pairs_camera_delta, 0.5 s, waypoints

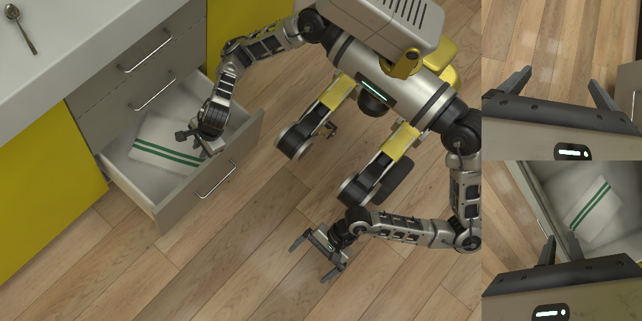R -118 -30 1449, -27 40 87, -56 -80 20, 24. L 189 287 1390, -53 64 56, -72 -69 11, 110. Camera 1765, 6 -39 -92

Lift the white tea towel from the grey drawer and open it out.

R: position x=-54 y=+14 z=+5 rotation rx=-12.3 ry=-8.1 rz=+7.4 | L: position x=+0 y=+0 z=+0
